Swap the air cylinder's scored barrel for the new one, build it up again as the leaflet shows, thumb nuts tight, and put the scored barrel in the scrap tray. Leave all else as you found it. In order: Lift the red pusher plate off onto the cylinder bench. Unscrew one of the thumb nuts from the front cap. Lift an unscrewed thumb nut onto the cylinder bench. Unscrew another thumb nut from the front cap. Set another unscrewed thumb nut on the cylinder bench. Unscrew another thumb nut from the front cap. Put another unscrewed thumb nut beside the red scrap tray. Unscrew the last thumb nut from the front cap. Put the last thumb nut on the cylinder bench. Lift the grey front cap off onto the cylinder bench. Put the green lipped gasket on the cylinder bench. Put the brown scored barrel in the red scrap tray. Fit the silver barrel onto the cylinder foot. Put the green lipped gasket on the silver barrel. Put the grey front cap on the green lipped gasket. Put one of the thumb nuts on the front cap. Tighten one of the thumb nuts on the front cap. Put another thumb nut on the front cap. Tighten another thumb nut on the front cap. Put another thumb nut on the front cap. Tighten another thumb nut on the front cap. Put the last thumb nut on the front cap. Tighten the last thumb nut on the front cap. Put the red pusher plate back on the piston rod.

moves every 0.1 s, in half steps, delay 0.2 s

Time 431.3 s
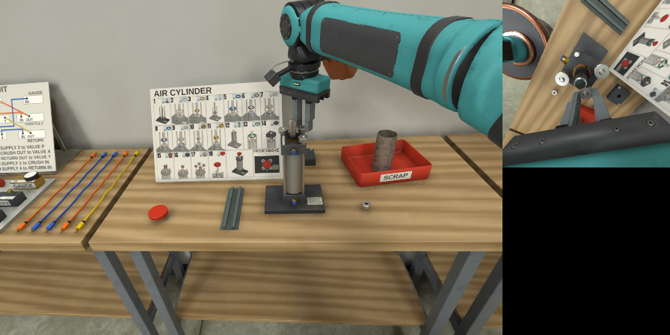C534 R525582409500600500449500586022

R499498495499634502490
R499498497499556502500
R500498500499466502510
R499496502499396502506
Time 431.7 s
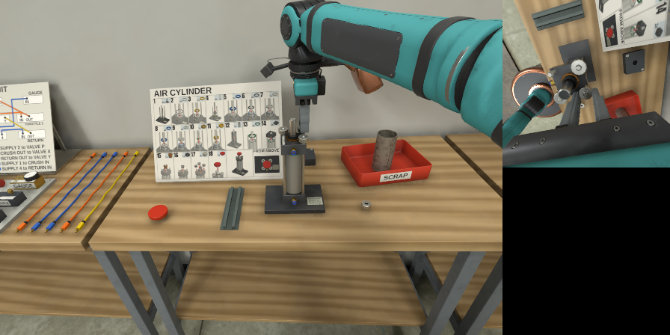C534 R525582409500600500518500598022

R498496503500364500500
R499496502500354500500
R499498502502350501500
R497498501502350501500
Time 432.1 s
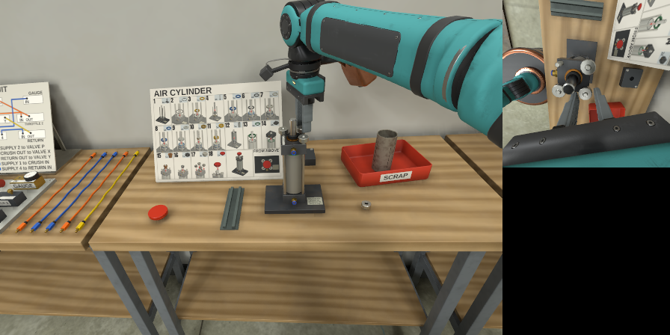C534 R525582410500600500456500590028

R497498501502358501500
R498498499502398501500
R500498500500442500500
R501498498
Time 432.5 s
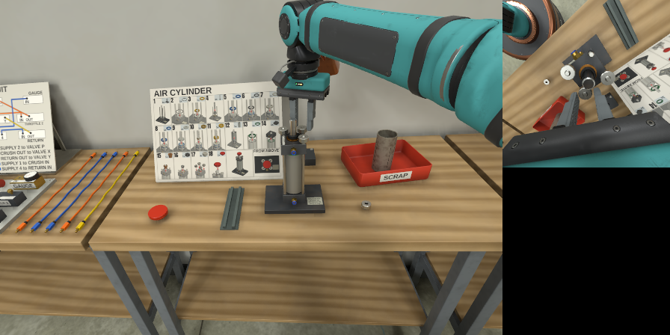C534 R524582410500600500406500533028

hold
hold
hold
R499498497502454501500
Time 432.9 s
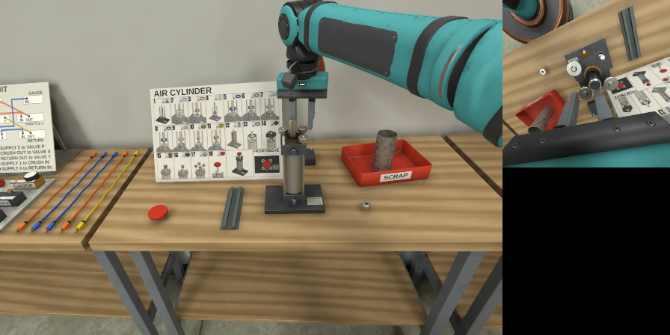C534 R524582410500600500403500523028

R498498499502422501497
R499498497500462500500
R501498498500540500493
R504498498500606500500
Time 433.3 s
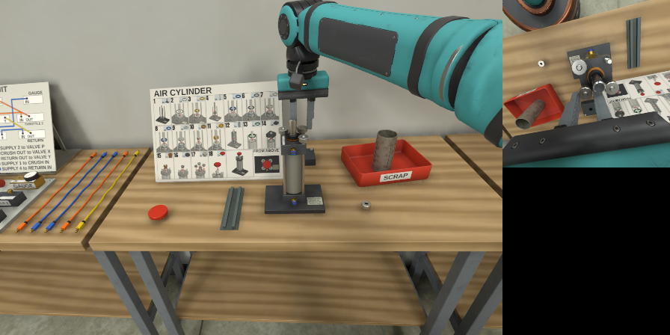C534 R524582410500600500400500497025

R505498496500638500500
R505498496500648500500
R503498495500650500494
R503498495500650500500
